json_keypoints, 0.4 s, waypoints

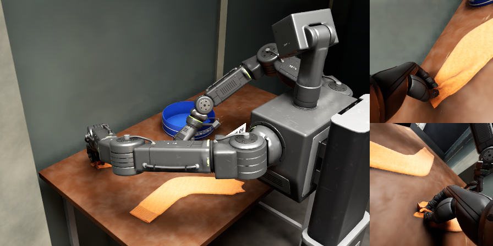R 487 11 14, 0 0 -100, 5 100 0, 5, tips 13 29 105, 18 45 106, 3 48 105, -11 41 103, -23 44 92. L 672 251 15, 0 0 -100, -91 41 0, 2, tips 13 -28 105, 18 -42 105, 3 -43 106, -11 -41 103, -23 -46 92. Base. Camera -434 938 952, 60 -60 -52, -70 -71 1
{"right": {"points": [486.6, 10.1, 134.1, 485.9, -1.9, 14.0, 487.2, 23.1, 14.1], "thumb": [12.7, 28.7, 105.0], "index": [17.7, 45.1, 106.2], "middle": [3.4, 47.5, 105.1], "ring": [-10.6, 41.0, 102.6], "little": [-23.5, 43.6, 92.4]}, "left": {"points": [671.4, 251.0, 134.6, 661.5, 255.4, 14.6, 681.6, 246.4, 14.6], "thumb": [12.8, -28.1, 104.6], "index": [17.8, -42.2, 105.2], "middle": [3.4, -43.3, 105.7], "ring": [-10.6, -41.2, 102.7], "little": [-23.1, -46.0, 92.3]}, "base": [0.0, 0.0, 0.000]}

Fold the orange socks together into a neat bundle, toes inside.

{"right": {"points": [487.9, 9.7, 132.4, 487.4, 0.1, 12.3, 488.4, 20.1, 12.4], "thumb": [12.8, 32.1, 104.2], "index": [17.2, 41.9, 105.0], "middle": [3.4, 40.6, 104.5], "ring": [-10.5, 38.7, 101.7], "little": [-23.5, 39.4, 91.3]}, "left": {"points": [670.9, 250.2, 135.5, 662.0, 254.2, 15.5, 680.3, 246.1, 15.6], "thumb": [12.8, -33.3, 104.4], "index": [17.1, -40.5, 105.3], "middle": [3.2, -38.5, 105.5], "ring": [-10.5, -38.0, 102.6], "little": [-23.1, -40.0, 91.3]}, "base": [0.0, -0.1, 0.000]}
